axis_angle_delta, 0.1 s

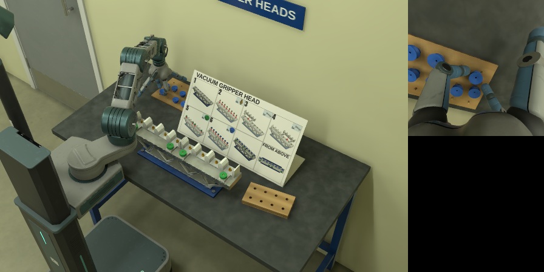R 671 139 40, 0 0 -100, 43 90 0, 42, tips 0 -30 157, 124 0 138, 0 30 157, -124 0 138. Base. Camera -648 -1170 1579, 55 44 -71, 60 -80 -3

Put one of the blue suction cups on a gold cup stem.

position: 0.0 0.0 -1.1; rotation: 0.31 -0.94 0.17 0.1; gripper: 4.2; thumb: 0.0 0.0 0.0; index: 0.0 0.0 0.0; middle: 0.0 0.0 0.0; ring: 0.0 0.0 0.0
base: 0.0 0.0 0.0
